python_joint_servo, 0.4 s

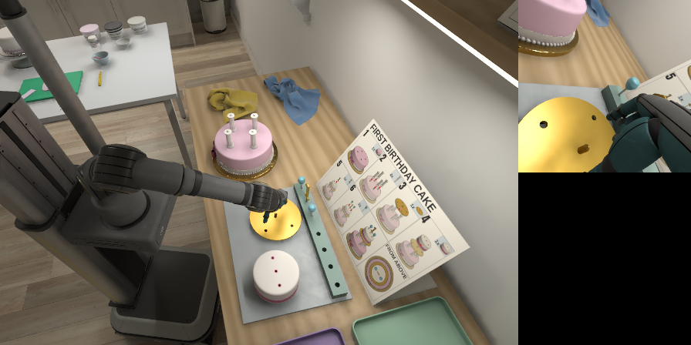R joints 40 43 45 100 4 32 -66, 513 56 64, -7 -2 -100, 56 83 -6, 61, tips 13 -11 103, 13 88 104, 5 37 63. Torso joints 530. Base. Camera 560 -465 882, -11 63 -77, 99 12 -4
arm.servo_j([0.704, 0.758, 0.784, 1.751, 0.068, 0.561, -1.156])
arm.gripper.move(0.061)
arm.move_thumb(0.013, -0.011, 0.103)
arm.move_index(0.013, 0.088, 0.104)
arm.move_middle(0.005, 0.037, 0.063)
torso.move(0.530)
base.move(0.000, 0.000, 0.000)

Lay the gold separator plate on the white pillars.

arm.servo_j([0.686, 0.811, 0.760, 1.750, 0.052, 0.515, -1.172])
arm.gripper.move(0.038)
arm.move_thumb(0.013, 0.006, 0.105)
arm.move_index(0.013, 0.075, 0.106)
arm.move_middle(0.005, 0.036, 0.063)
